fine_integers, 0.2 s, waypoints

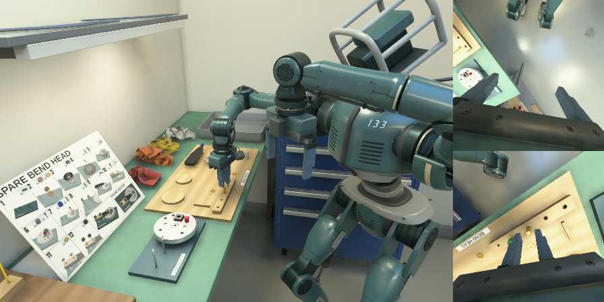R 368 -327 78, 0 0 -100, 91 41 0, 26. L 414 47 328, 0 0 -100, 0 100 0, 110. Base. Camera 853 519 662, -46 -78 -43, -85 52 -4
36765,-32721,7779,-17035,-26362,-34,2567,41406,4669,32760,-18,31410,-15,11000,0,0,0

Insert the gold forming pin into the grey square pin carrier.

36670,-32750,5979,-17031,-26357,-34,2567,41417,4654,32750,-17,31412,-13,11000,-64,23,-4
